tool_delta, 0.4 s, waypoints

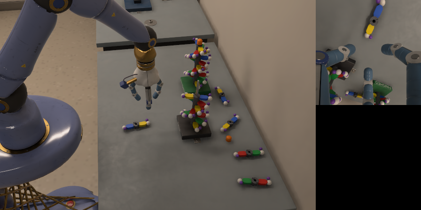R -41 767 832, 0 100 0, -15 0 99, 52, tips 0 -34 146, 29 17 147, -30 17 146. Base. Camera 1675, 0 69 72, 100 0 0

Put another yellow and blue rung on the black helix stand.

R545493569500500489501t500500500i500500500m500500500 B500500500
